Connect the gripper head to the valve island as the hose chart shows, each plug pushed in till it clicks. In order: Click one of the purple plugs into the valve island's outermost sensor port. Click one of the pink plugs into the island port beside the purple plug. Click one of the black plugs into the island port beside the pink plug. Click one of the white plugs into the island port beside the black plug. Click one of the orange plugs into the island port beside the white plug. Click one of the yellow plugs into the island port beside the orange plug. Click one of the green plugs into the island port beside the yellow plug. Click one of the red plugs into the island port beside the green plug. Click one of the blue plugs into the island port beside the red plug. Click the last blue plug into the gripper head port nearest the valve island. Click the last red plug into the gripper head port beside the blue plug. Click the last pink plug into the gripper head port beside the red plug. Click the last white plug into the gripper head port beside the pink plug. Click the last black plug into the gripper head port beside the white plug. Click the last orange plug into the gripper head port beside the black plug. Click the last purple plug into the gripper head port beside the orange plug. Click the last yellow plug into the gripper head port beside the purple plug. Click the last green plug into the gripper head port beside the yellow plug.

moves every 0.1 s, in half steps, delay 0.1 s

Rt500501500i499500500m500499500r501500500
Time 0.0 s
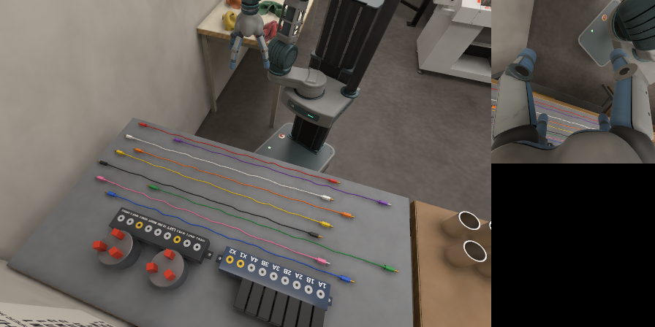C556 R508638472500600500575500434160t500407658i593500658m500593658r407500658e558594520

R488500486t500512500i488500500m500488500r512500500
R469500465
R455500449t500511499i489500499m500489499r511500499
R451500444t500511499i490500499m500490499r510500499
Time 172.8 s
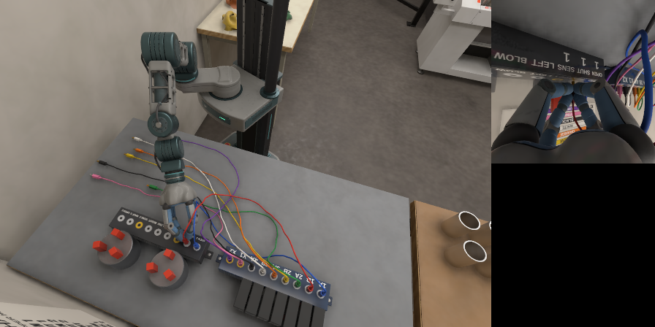C556 R459684308517556419578442476007t500488657i513500658m500514658r486500658e444602416

R500524502r538500471
R500524500504500501500m500462471
R500524502512500502500r539500471
R498524502527500506500
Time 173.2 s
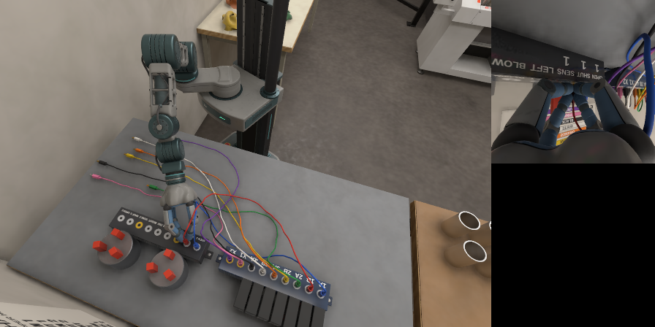C556 R459685308517556419578442476007t500488657i512500657m500514658r486500658e444603415

R498520502541500508500r539500470
R500516502551500511500
R500510502551500511500t500499501m500461470
R499508504539500508500m500461470
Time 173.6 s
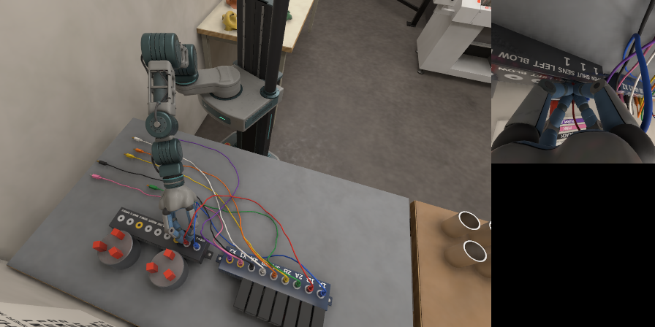C556 R459685308515573433580452465007t500488657i511500657m500514658r486500658e445600412

R499508506524500503500t500505500i495500500m500477486r524500486
R499506508m500491496r509500496
R499504508t500506500i494500500m500496498r504500498
R499500504t500507499i493500499m500496498r503500498
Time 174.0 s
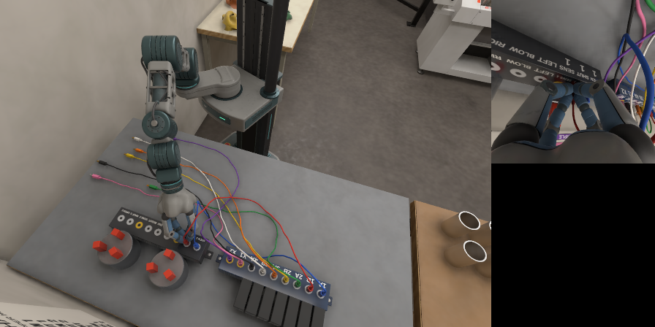C556 R459685308512584446582461458007t500490659i511500659m500515659r485500659e447599408

R500498502t500508498i492500498m500496498
Rt500505497i494500497m500495498r505500498
R500498500t500510494i486500492m500488494r512500494
Rt500517490i476500485m500479488r522500488
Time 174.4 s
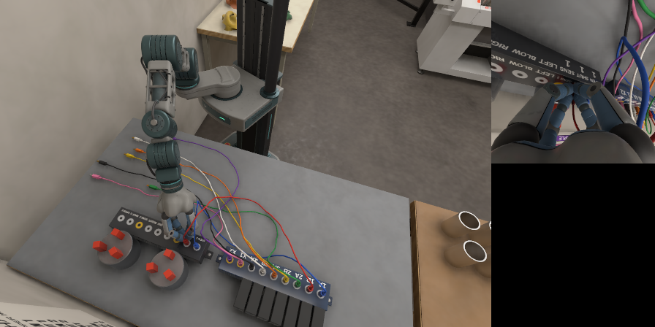C556 R459685309512584448582462457003t500491660i511500660m500513658r486500658e447599408

Rt500523485i467500477m500471481r530500481
Rt500524485i466500476m500471481r530500480
hold
Rr528500481
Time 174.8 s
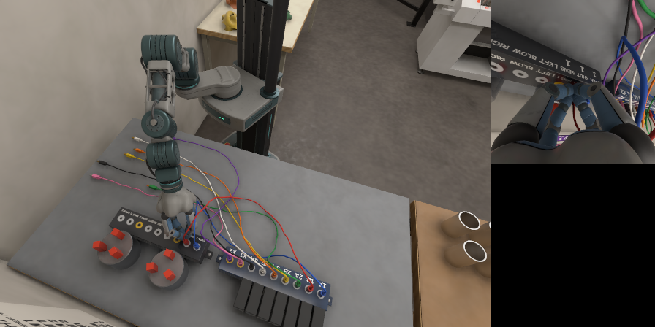C556 R459684309512584448582462457000t500492659i509500659m500509656r490500657e447599408

R502500502t500518489i473500481m500479486r522500485
R499500504t500504494i490500491m500493494r508500494
R499494508t500493498i505500497m500506500r495500500e497504510
R496486512t500497500i502500499m500503502r499500501e496496514
R488470525t500488501i511500500m500512502r489500501e492482529
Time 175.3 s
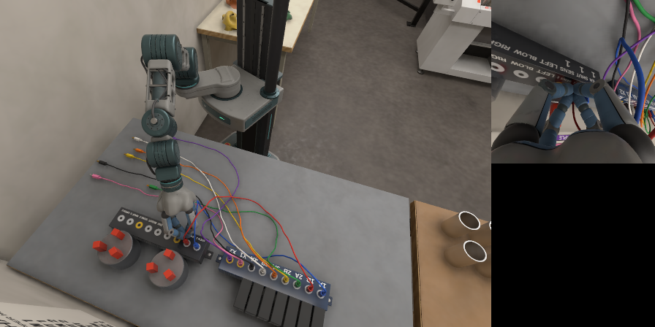C556 R459683310512584447582462457005t500488657i513500657m500512656r487500656e446599409

R478456539502500502500
R456448554507494507500r492500500
R432448563516486514500m500503500
R409458568525478522500
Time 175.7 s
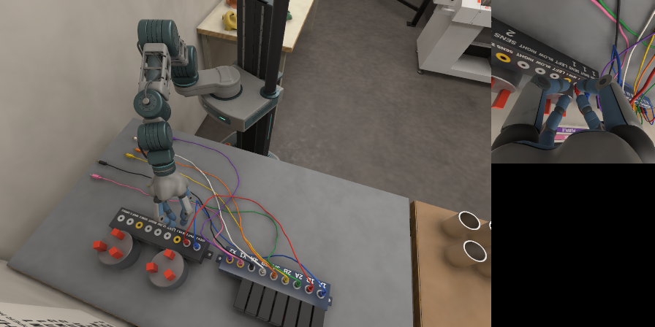C556 R450673321509587452586468459026t500477658i522500658m500522658r478500657e442592420

R397468570530472529500
R389476569534470531500
R387484566536470531500
R386492564538468534500
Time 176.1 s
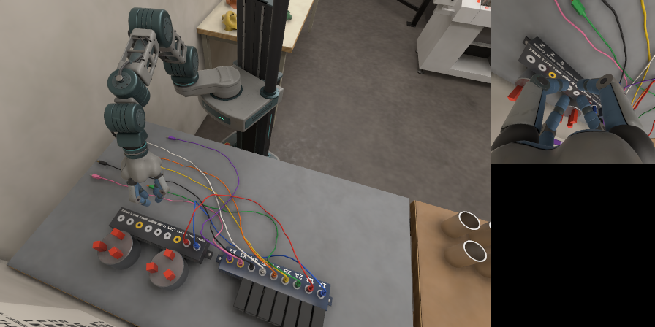C556 R430668334500596470596492472026t500477658i522500658m500522658r477500657e439589423

R384500564538468534500
R384504562538468534500
R384510560539468536500
R384516558539466538500
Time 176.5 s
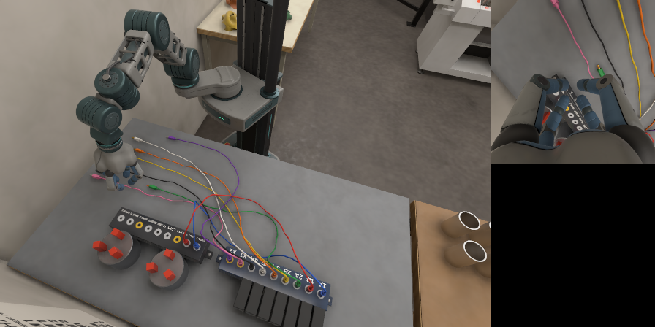C556 R402668349479598496598521500026t500477658i522500658m500522658r477500657e437590418

R386522558541466538500
R384530560541466540500
R386538558541464540500
R399544552539466538500e488536468
